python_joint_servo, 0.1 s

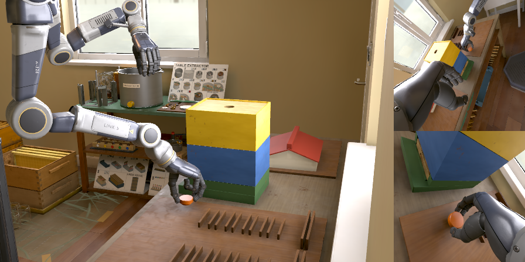R joints -28 -2 13 71 -11 -32 18, 440 -124 45, 0 0 -100, 100 8 0, 36, tips 15 21 124, 24 72 125, 6 71 125, -10 42 57, -22 41 52. L joints 77 47 -63 92 82 -101 -70, 401 314 349, 0 -1 -100, -23 97 -1, 33, tips 15 -23 125, 21 -71 125, 4 -71 125, -12 -71 121, -27 -73 109. Torso joints 844. Base. Camera 159 -1316 605, 25 93 -28, 96 -26 -2
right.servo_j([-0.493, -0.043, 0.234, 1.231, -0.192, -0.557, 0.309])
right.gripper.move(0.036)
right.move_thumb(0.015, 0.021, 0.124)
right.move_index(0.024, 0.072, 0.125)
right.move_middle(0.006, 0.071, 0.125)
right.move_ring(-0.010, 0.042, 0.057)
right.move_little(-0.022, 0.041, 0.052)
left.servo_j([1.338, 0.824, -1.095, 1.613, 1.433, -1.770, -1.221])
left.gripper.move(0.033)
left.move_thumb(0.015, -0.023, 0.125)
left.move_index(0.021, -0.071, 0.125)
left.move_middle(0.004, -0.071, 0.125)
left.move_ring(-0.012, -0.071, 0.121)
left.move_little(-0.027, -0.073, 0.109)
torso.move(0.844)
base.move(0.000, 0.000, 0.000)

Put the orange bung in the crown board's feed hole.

right.servo_j([-0.493, -0.074, 0.227, 1.376, -0.161, -0.671, 0.283])
right.gripper.move(0.021)
right.move_thumb(0.016, 0.029, 0.122)
right.move_index(0.024, 0.067, 0.124)
right.move_middle(0.006, 0.068, 0.124)
right.move_little(-0.022, 0.041, 0.051)
